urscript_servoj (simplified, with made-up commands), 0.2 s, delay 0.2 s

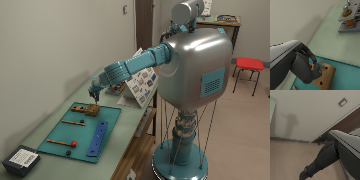R joints 48 18 -23 116 20 -112 30, 515 -181 242, 0 0 -100, 100 0 0, 96, tips 15 -12 123, 21 106 124, 4 106 125. L joints 75 116 -106 116 56 -16 34, 292 551 100, 5 1 -100, -98 -16 -5, 3, tips 18 -33 106, 18 -58 108, 6 -45 62. Torso joints 345. Base. Camera -771 836 898, 72 -40 -57, -50 -86 -3
right: servoj([0.8414, 0.3100, -0.3958, 2.0181, 0.3519, -1.9626, 0.5270])
right: rq_move(0)
right: set_thumb([0.015, -0.012, 0.123])
right: set_index([0.021, 0.106, 0.124])
right: set_middle([0.004, 0.106, 0.125])
left: servoj([1.3006, 2.0209, -1.8578, 2.0259, 0.9733, -0.2847, 0.5887])
left: rq_move(247)
left: set_thumb([0.018, -0.033, 0.106])
left: set_index([0.018, -0.058, 0.108])
left: set_middle([0.006, -0.045, 0.062])
set_torso([0.345])
set_base([0.000, 0.000, 0.0000])

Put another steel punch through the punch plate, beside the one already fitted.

right: servoj([0.8412, 0.3103, -0.3952, 2.0157, 0.3525, -1.9608, 0.5261])
left: servoj([1.2138, 2.0020, -1.7743, 2.0363, 1.0539, -0.2630, 0.5089])
left: rq_move(254)
left: set_thumb([0.018, -0.038, 0.103])
left: set_index([0.019, -0.051, 0.105])
set_base([0.000, 0.000, -0.0001])
